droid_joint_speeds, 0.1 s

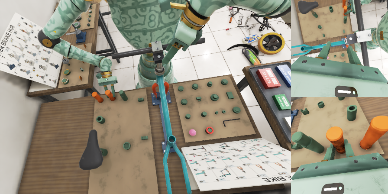R joints 44 65 -115 115 -24 -78 148, 336 -318 42, 82 0 -58, 1 -100 0, 29. L joints 93 30 -63 109 133 -105 0, 427 28 437, -1 -47 -88, -92 35 -18, 52. Torso joints 322. Base. Camera 746 -36 787, -44 -7 -90, 10 99 -13

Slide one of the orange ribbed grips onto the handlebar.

[0.00, 0.00, 0.00, 0.00, 0.01, 0.00, -0.01, 1.00, -0.34, 0.16, 0.24, -0.30, -0.16, 0.41, -0.05, 0.52, 0.000, 0.000, 0.000, 0.00]
